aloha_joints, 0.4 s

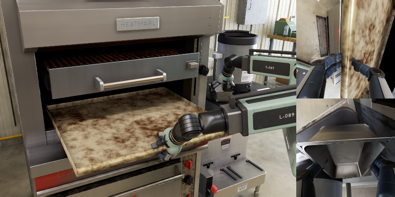R joints 42 83 26 -15 -57 -60, 427 -579 900, 19 -46 -86, 92 39 -1, 90, tips 0 -53 146, 12 53 147, -12 55 147. L joints 23 81 23 44 -68 100, 574 216 917, 49 -50 -71, 51 -50 70, 11, tips 0 17 145, 12 -11 146, -12 -11 146. Torso joints 655. Camera 330 1107 1471, 29 -89 -36, -95 -31 0
[0.395, 1.406, 0.023, 0.776, -1.184, 1.741, 0.09, 0.000, 0.017, 0.145, 0.012, -0.011, 0.146, -0.012, -0.011, 0.146, 0.730, 1.453, 0.026, -0.264, -0.986, -1.039, 0.71, 0.000, -0.053, 0.146, 0.012, 0.053, 0.147, -0.012, 0.055, 0.147, 0.655]

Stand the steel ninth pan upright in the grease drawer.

[0.400, 1.407, 0.022, 0.785, -1.187, 1.735, 0.00, 0.000, -0.002, 0.135, 0.012, 0.006, 0.138, -0.012, 0.006, 0.139, 0.668, 1.465, 0.013, -0.383, -1.079, -0.756, 0.60, 0.000, -0.031, 0.145, 0.012, 0.033, 0.147, -0.012, 0.034, 0.147, 0.655]
